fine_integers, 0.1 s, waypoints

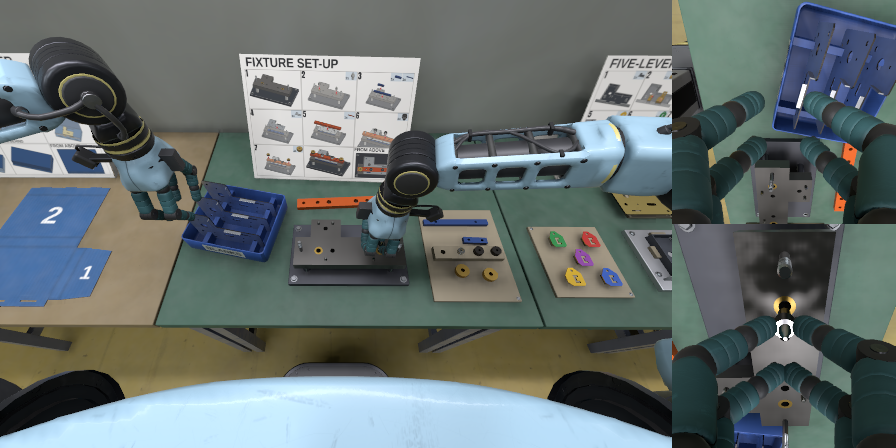R 380 -76 101, 0 11 -99, -100 0 0, 9, tips 19 -12 131, 19 13 131, -19 6 128, -19 -6 128. L 401 271 201, 0 0 -100, 100 0 0, 25, tips 19 21 131, 19 -21 131, -19 -21 131, -19 20 131. Base. Head 0 58. Camera 122 1 588, 53 0 -85, 0 -100 0
38044,-7583,10057,-21631,21637,1235,933,1857,-1206,13060,1857,1347,13066,-1857,593,12782,-1857,-590,12784,40070,27073,20082,22183,22200,-39,2509,1856,2057,13122,1857,-2072,13098,-1857,-2071,13097,-1857,2019,13109,0,0,0,11,10150

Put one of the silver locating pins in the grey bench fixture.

38039,-7639,9845,-21477,21648,1336,0,1857,-806,12960,1857,647,12866,-1857,693,12882,-1857,-690,12884,40029,27087,20071,22234,22153,-34,2483,1856,2080,13128,1857,-2075,13129,-1857,-2074,13129,-1857,2080,13128,-13,-11,-1,42,10139
